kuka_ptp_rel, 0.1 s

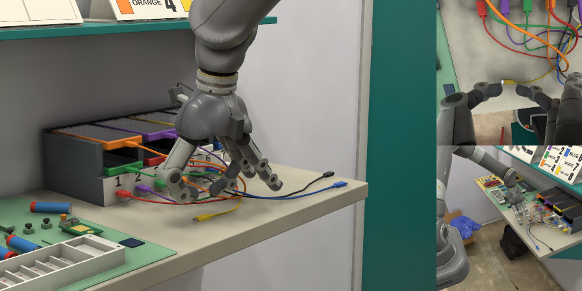R joints -66 48 -38 97 -139 -43 -56, 566 348 39, 21 -4 -98, -11 -99 1, 24, tips 0 -25 158, 30 119 162, 0 22 160, -30 122 159. Torso joints 780. Camera -204 1061 352, 70 -68 -22, -70 -72 -1

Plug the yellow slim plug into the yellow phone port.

PTP_REL {A1 0.30, A2 0.68, A3 0.47, A4 0.06, A5 0.27, A6 0.92, A7 -0.56}
GRIP(23.3)
